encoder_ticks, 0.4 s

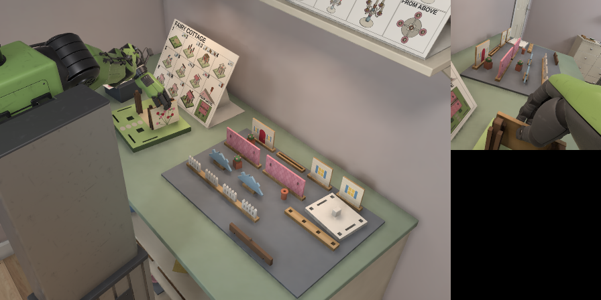R joints 40 42 23 -107 159, 313 -622 935, -16 -28 -95, -97 24 10, 1, tips 15 39 125, 24 55 125, 7 54 126, -10 40 60. Torso joints 839. Base. Camera -754 247 1859, 51 -57 -64, -74 -67 1
2499,2526,2313,832,3861,1,15,39,125,24,55,125,7,54,126,-10,40,60,839,0,0,2048

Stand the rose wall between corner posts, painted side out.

2500,2543,2366,760,3841,0,17,57,118,22,46,122,5,45,121,-10,41,57,839,0,0,2048
